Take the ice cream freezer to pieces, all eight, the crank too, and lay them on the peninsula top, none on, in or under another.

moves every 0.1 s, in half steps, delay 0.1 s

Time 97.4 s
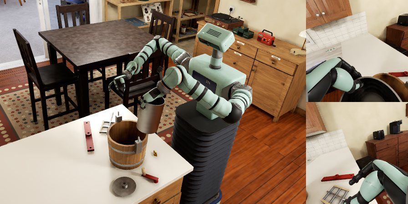C535 R464739623507550414400502494047t508501604i519537604m503584606e529692716 L507681500475588540574490567000t511466604i518459604m503455605e600676485

L557580479505504491500
L545592484505502491500
L534598489503502492500
L523598490
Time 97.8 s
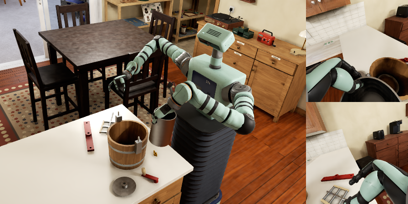C535 R464739623507550414400502494047t508501604i519537604m503584606e529692716 L520702495482588544574483565000t511466604i518459604m503454605e615688478

L516596492
L511596496502500497500
R504496501 L508592499t510466479i498519489
L506580502
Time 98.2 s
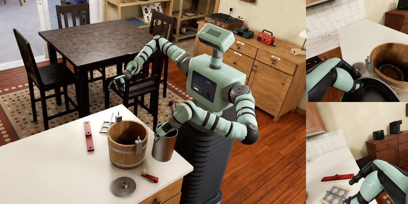C535 R464739623507550414400502494047t508501604i519537604m503584606e529692716 L523722494483588545574482564000t511466604i518459604m503454605e619697477

L504564501
L503546500
L501532498
L503524500
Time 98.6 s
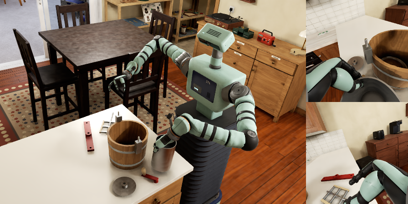C535 R464739623507550414400502494047t508501604i519537604m503584606e529692716 L523737494484588545575481564000t511466604i517459604m503454605e621705477

L502520501
L502510501t511466479m502513492
hold
L504496501
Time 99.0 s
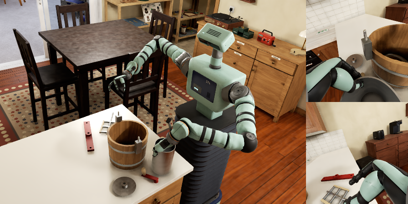C535 R464739623507550414400502494047t508501604i519537604m503584606e529692716 L523742494484588545574481564000t511466604i517459605m501455604e621708478

hold
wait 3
L502494501
hold
hold
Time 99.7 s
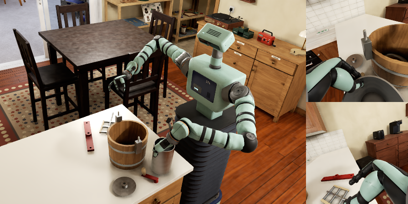C535 R464739623507550414400502494047t508501604i519537604m503584606e529692716 L523742494484588545574481564000t512466604i517458605m501455604e621708478

hold
L503500500500502500500t505481492i499511495m502506497
L503502500t500499500i500501500m500501500
Lt500501500i500499500m500499500
Lt500501500i500499500m499498500
